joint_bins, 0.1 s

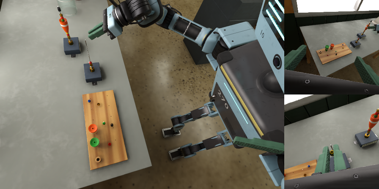R joints 104 56 -47 105 -130 84 42, 641 -373 260, 80 -9 -60, -12 -99 0, 10. L joints 123 51 -32 130 -94 90 44, 423 177 415, 74 -50 -44, -56 -83 -1, 110. Torso joints 381. Base. Camera 633 117 680, -25 -42 -87, -96 25 15

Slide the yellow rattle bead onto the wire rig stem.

129 125 127 123 126 126 126 0 128 128 128 128 128 128 128 255 128 128 128 128
